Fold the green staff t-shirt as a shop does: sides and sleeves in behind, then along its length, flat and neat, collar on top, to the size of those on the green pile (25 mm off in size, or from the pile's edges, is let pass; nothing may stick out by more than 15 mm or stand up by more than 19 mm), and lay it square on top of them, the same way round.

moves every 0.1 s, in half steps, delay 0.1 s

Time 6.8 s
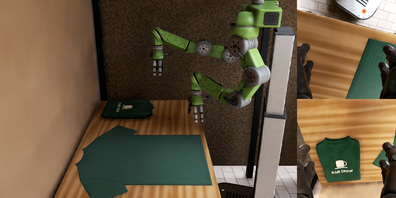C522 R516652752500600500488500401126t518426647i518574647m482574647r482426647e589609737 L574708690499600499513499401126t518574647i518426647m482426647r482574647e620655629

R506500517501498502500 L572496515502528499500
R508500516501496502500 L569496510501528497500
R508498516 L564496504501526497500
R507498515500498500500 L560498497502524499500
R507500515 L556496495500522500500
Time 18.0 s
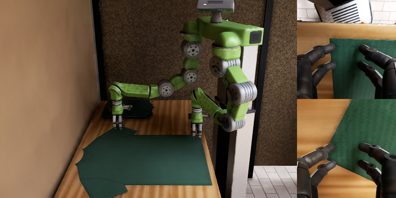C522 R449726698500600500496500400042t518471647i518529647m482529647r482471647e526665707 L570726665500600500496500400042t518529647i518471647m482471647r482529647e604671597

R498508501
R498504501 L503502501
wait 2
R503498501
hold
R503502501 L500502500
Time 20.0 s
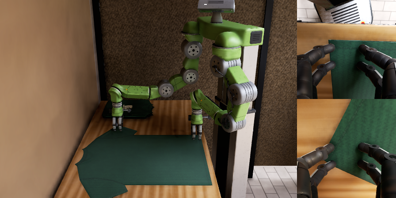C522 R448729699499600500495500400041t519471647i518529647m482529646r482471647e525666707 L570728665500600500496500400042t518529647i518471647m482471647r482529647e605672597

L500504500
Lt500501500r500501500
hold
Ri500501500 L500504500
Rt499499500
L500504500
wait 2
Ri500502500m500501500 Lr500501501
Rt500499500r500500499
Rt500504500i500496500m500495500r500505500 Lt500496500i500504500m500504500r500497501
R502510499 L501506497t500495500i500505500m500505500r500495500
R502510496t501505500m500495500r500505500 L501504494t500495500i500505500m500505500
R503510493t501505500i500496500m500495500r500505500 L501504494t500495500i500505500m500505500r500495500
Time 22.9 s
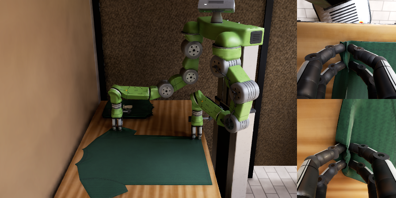C522 R448728694499600500496500400002t519492647i518510647m482509647r482491648e525666705 L569728661500600501496501400002t518507648i518490648m482492648r482511647e607671594

Rt500501499i500494499m500495499 L501506497m500505499r500493500
Rm500498499r500502499 Lt500494498i500508497m500508497r500494498
R504510499t500509496i500488495m500488494r500513494 Lt500484493i500521490m500522489r500481490
Rt500519491i500477487m500475486r500526486 Lt500476487i500532480m500533478r500469480
Rt500527485i500466478m500465477r500536477 Lt500473484i500537476m500538474r500465476
Ri500466477m500465476 Lt500474484
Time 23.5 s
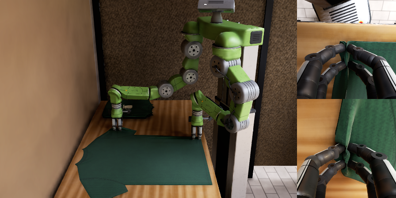C522 R448728694499600500496500400000t519492647i518508647m482507647r482491647e525666705 L569728660500600501496501400000t518506647i518490647m482494648r482509647e608671594

Rr500536477 Lm500537475
Rm500465477
R504506499 L501504497
R504500499 L501500497
R503492498502500499500 L502496496500500500500
R502484496503500501500 L502494496
R503476493502500503500 L502490499503500501500e503504498
R505470492502500503500 L502488496e505506497
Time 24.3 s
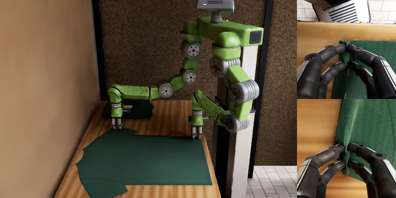C522 R448726693499600501496501400000t519492647i518508646m482507647r482491647e525666704 L569727660500600501496501400000t518506647i518490647m482494648r482509647e608671593

R503468491503500501500 L503486493502500499500e508504497
R501466487504500502500 L503486493502500499500
R502466484504500502500 L500486493503500501500
R501464483507500503500 L500486488504500499500
R500462478507500503500 L500486486507500500500
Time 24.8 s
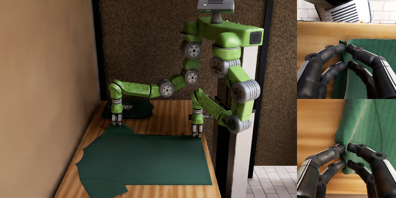C522 R448717690496600504496504400000t519492647i518508646m482507647r482491647e526664703 L569723658500600504496504400000t518506647i518490647m482494648r482509647e610671592

R501462476507500503500 L502486484506500501500
R500464474508500505500 L502488482504500499500
R500466474506500506500 L501490483506500498500
R501470473505500504500 L501492483507500500500
R501472473505500504500 L502492484506500501500
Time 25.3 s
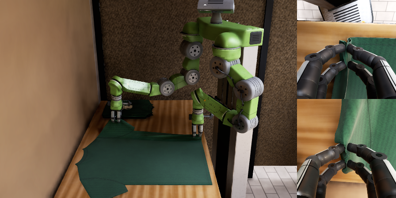C522 R448708683492599511495510401000t519492647i518508646m482507647r482491647e525660699 L569720653501599510496510401000t518506647i518490647m482494648r482509647e617669589

R501476473507500503500 L502494484504500499500
R500480474507500503500 L502496484504500499500
R501482476505500504500 L500496486506500501500
R502484477 L501496487
R501486480502500503500 L501496490503500501500
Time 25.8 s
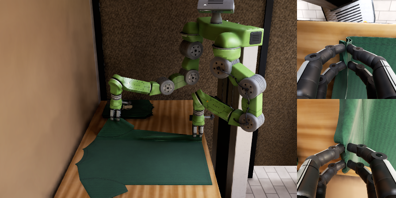C522 R448702675489598516495515401000t519492647i518507646m482507647r482491647e524657694 L569718649501599515496516401000t518506647i518490647m482494648r482509647e625667589

R500490486504500502500 L502498492
R501494490 L501498494
R501496494501500502500 L501500497
Le500538507
Le499538506
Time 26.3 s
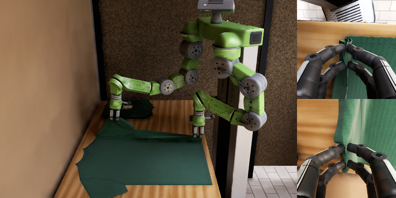C522 R447700672487598518495518402000t519492647i518507646m482507647r482491647e524656692 L569718647501599516496516401000t518506647i518490647m482494648r482509647e628666590

Le499538506
L501500502502500499500
hold
hold
L503498501
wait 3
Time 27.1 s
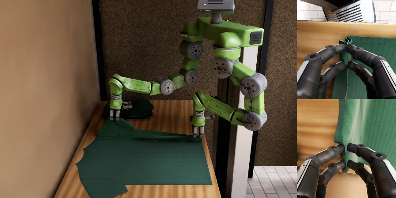C522 R447700672487598518495517402000t519492647i518507646m482507647r482491647e524656692 L569718647501599517496517402000t518506647i518490647m482494648r482509647e629666590

hold
L501500502
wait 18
L502500503
B501501500
L502500506 B501503500
L502498511 B501505500
L503498512 B502506500
L504500514 B503507500
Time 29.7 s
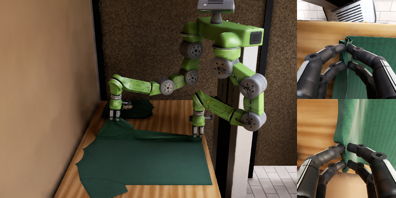C522 R447700671487598518495517402000t519492647i518507646m482507647r482491647e524656691 L569718648501599517496517402000t518506647i518490647m482494648r482509647e627666588

L502500518 B503508500
L501500521 B503509500
L503498522 B503510500
L504498524 B504511500
L503500527 B505512500
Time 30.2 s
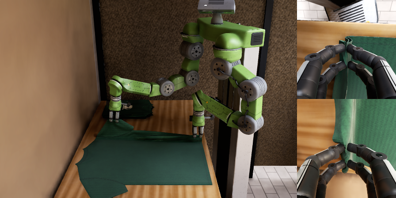C522 R447700666487598518495517402000t519492647i518507646m482507647r482491647e524656686 L569718648501599517496517402000t518506647i518490647m482494648r482509647e621668583

L501500528 B505513500
L501500528 B504514500
L504498531 B505514500
L506498532 B505515500
L505500533 B505515500
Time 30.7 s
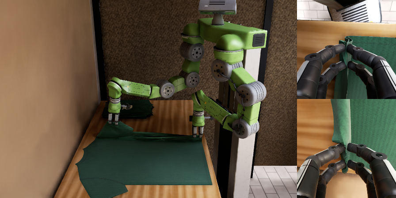C522 R447700658487598518495517402000t519492647i518507646m482507647r482491647e523656678 L569718648501599517496517402000t518506647i518490647m482494648r482509647e613670576

L503500534 B505515500
L503500534 B506515500
L503498534 B506516500
L503498534 B506516500
L505498533 B505516500
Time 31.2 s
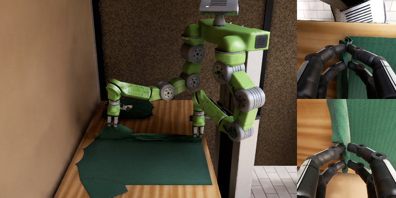C522 R446700650487598518495517402000t519492647i518507646m482507647r482491647e523656669 L569718648501599517496517401000t518506647i518490647m482494648r482509647e606672572

L504498531 B505515500
L504500531 B505514501
L504500531 B505514501
L502500529 B505514500
L501498528 B505513499
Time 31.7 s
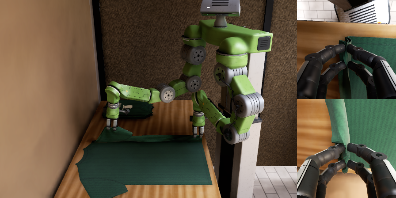C522 R446700641487598518495517402000t519492647i518507646m482507647r482491647e523656660 L569718647501599517496517401000t518506647i518490647m482494648r482509647e601673569

L502498525 B504511500
L504498524 B504510500
L504500521 B503510500
L501500521 B503509500
L503500515 B503508500
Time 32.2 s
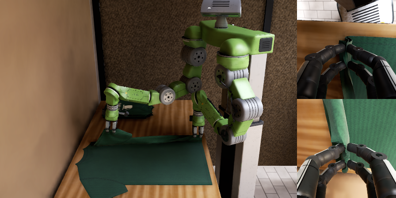C522 R446700635487598518495517402000t519492647i518507646m482507647r482491647e522656654 L569718647501599517496517402000t518506647i518490647m482494648r482509647e597674568

L502498513 B502506500
L500498512 B501505500
L504500509 B501504500
L504500507 B501503500
hold
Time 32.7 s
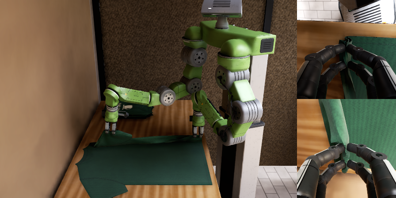C522 R446700631487598518495517402000t519492647i518507646m482507647r482491647e522656650 L569718647501599517496517402000t518506647i518490647m482494648r482509647e596674567

hold
hold
hold
hold
hold
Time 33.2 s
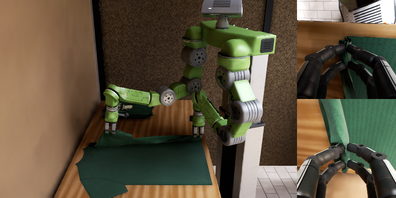C522 R446700630487598518495517402000t519492647i518507646m482507647r482491647e522656650 L569718647501599517496517402000t518506647i518490647m482494648r482509647e596674567

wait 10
R501502494 L501500497
R502508489 L501500494
R502512484497500499500 L502500492498500501500
R500514481 L502502489
R499516477 L502502489497500499500
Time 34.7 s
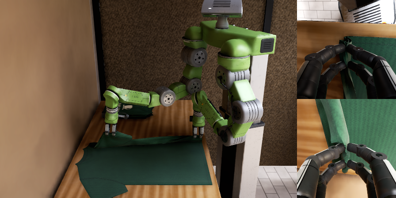C522 R446702628488598517495517402000t519492647i518507646m482507647r482491647e522657649 L569718646501599517496517401000t518506647i518490647m482494648r482509647e596674566

R501520476497500499500 L501504487
R501522476 L500504486497500502500
R501524476496500501500 L501504483497500502500
R501526476494500499500 L502506482496500501500
R501528476493500497500 L502508482493500500500
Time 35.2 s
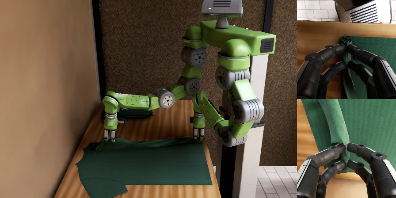C522 R445708621488598515495515401000t519492647i518507646m482507647r482491647e520659647 L569719642500599514496514401000t518506647i518490647m482494648r482509647e597673564

R500532478492500495500 L501510483493500500500
R500532481491498497500 L501512483493500500500
R501530483491500497500 L501512483493500500500
R501528487491500494500 L500512486493500500500
R501526490491500494500 L502512489491500501500
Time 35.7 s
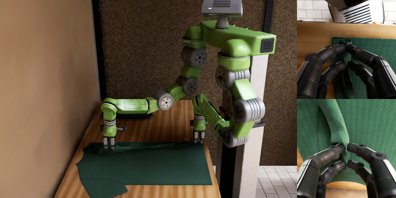C522 R445717615493599508496508400000t519492647i518507646m482507647r482491647e518661645 L568722637501600508496508400000t518506647i518490647m482494648r482509647e598673562

R502524492492500495500 L502510492492500503500
R500522493492500495500 L501508494494500502500
R501520494494500494500 L501508494496500501500
R501514497495500496500 L501506494496500501500
R502510499496500498500 L502504496
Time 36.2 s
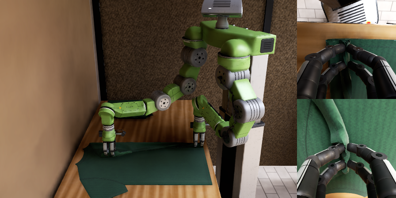C522 R445724612499600502496502400000t519492647i518507646m482507647r482491647e515661645 L568725634500600502496502400000t518506647i518490647m482494648r482509647e598673563

R502504499497500499500 L502502499497500499500
hold
hold
hold
hold
Rt499523487i500470481m500469480r500532480 Lt500478486i500533479m500533478r500469480
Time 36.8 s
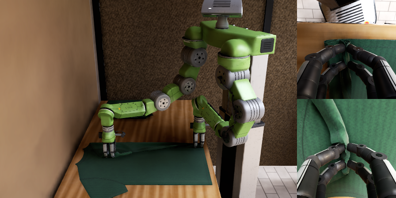C522 R445726612500600500496500400000t519492647i518507646m482507647r482491647e515661645 L568726634500600500496500400000t518506647i518490647m482494648r482509647e597673563

Rt499509494i500486492m500486491r500516491 Lt500492494i500517491m500515490r500485491
Rt499493499i500506499m500507499r500496499 Lt500509499i500496498m500493498r500505498
Rt500487500i500513500m500514500r500488500 Lt500514500i500488500m500485499r500512500
Rt500486501i500516501m500515501r500486501 Lt500515501i500486501m500484501r500514501
Rt500492501i500511501m500511501 Lt500509501i500490501m500488501
Rt500498500i500504500m500504500r500496500 Lt500502500i500496500m500496500r500504500
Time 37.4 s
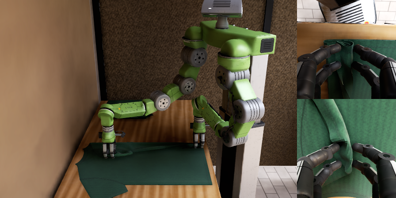C522 R445726612500600500496500400025t519479647i518520646m482520646r482480647e515661645 L568726633500600500496500400025t518521647i518480647m482480646r482520646e597673563

Lr500500501
R502498499i500499500m500499500r500501500 L502500499i500501500m500501500r500499500
R501500497 Lt500499500
R502502496 L502502496
R501502494 L501502494
R503500493 L500502493
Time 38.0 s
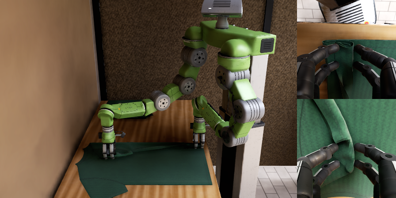C522 R445726611500600500496500400027t518478647i518521646m482521646r482479647e514661645 L568726633500600500496500400026t518521647i518479647m482478647r482521647e598673563

R502500492 L502502492
R501500490 L501502490
R501500487 L501500487
R502498484 L502500484
R501498480 L501500480
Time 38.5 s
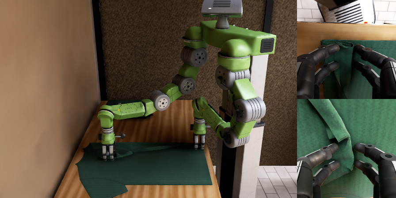C522 R445726609500600500496500400027t518478647i518521646m482521647r482479647e514661643 L568726630500600500496500400026t518521647i518479647m482478647r482521647e599673561

R500498478 L501500476
R501498476 L501500476
R501498473 L501500476
R501498473 L500500474
R500498474 L501500473
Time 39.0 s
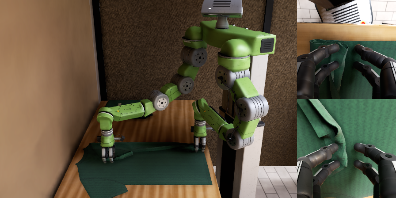C522 R445726602500600500496500400027t518478647i518521646m482521647r482479647e512658640 L568726624500600500496500400026t518521647i518479647m482478647r482521647e602672556

R501498476 L500498474
R501492476 L500496474m500501500
R502488477e497492492 L502490477e517502486
R500480478e491480487 L501482480e514502489
R500470481e491476487 L500472481e513500494
